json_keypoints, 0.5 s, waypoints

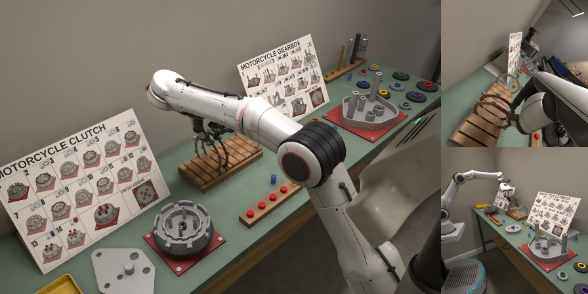R 705 158 1008, 4 -10 -99, 38 -92 10, 0, tips 21 51 176, 22 83 178, 9 61 105, -14 57 94, -30 56 84. Base. Camera -196 434 1727, 74 -25 -63, -33 -95 -1
{"arm": {"points": [700.3, 169.2, 1127.8, 701.0, 166.9, 1007.4, 708.9, 148.3, 1009.5], "thumb": [21.3, 50.6, 176.1], "index": [22.5, 83.1, 178.3], "middle": [9.2, 61.5, 105.1], "ring": [-14.0, 57.4, 93.9], "little": [-30.5, 55.8, 84.3]}, "base": [0.0, 0.0, 0.000]}

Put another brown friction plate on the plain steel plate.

{"arm": {"points": [700.5, 168.8, 1118.3, 701.6, 167.0, 997.9, 709.4, 148.3, 999.9], "thumb": [21.4, 50.4, 176.1], "index": [22.4, 83.1, 178.3], "middle": [9.1, 61.4, 104.5], "ring": [-14.1, 57.5, 93.2], "little": [-30.3, 56.0, 83.8]}, "base": [0.1, 0.0, 0.000]}
